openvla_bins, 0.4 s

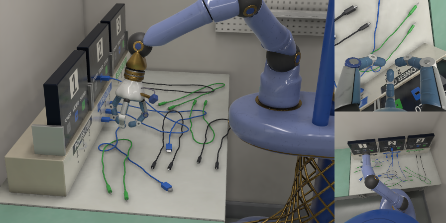R -130 44 1567, -20 95 25, -91 -9 -40, 24, tips 0 -20 133, 17 10 133, -17 10 133. Base. Camera 1645, 1 -91 -42

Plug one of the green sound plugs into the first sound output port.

128 145 111 113 186 128 43 128 128 128 128 128 128 128 128 128 128 128 128
